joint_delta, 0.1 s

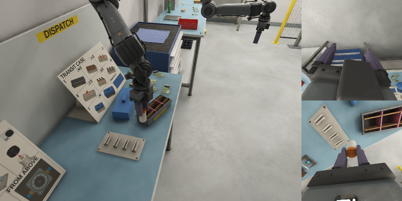R joints -48 46 37 88 -70 -27 60, 135 -625 168, 0 -1 -100, 12 99 -1, 31. L joints 7 3 13 93 9 -101 -21, 461 363 211, 0 0 -100, 0 -100 0, 94. Torso joints 733. Base. Camera 465 -1112 708, -39 66 -64, 86 51 -1

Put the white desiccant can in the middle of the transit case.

R485449494577500457527495 L500500500500500500500500 B500500500
